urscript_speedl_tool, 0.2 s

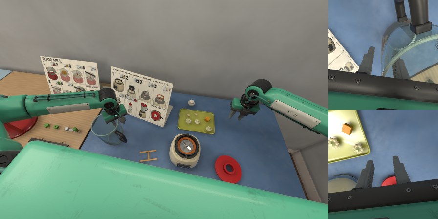R 385 588 367, 0 100 0, 97 0 -24, 36. L -253 631 353, -4 100 -3, -84 -5 -54, 33. Base. Head 12 54. Camera 1569, 0 82 58, 100 0 0

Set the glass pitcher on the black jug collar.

speedl(in_tool([0.000, 0.000, 0.000, 0.00, 0.00, 0.00]), a=5) # right
rq_move(171) # right
speedl(in_tool([-0.002, 0.002, 0.002, -0.01, 0.00, 0.02]), a=5) # left
rq_move(179) # left
set_base([0.000, 0.000, 0.00])
set_head([0.00, 0.00])
